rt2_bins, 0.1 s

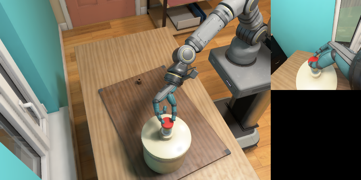R 589 336 1080, 1 77 -64, 100 -2 -1, 13, tips 13 21 105, 13 57 106, 6 37 62. Base. Camera 770 701 1742, -14 -61 -78, -96 28 -5

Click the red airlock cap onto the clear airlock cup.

0 128 128 126 128 128 128 217 128 127 128 128 128 128 128 128 128 128 128 128
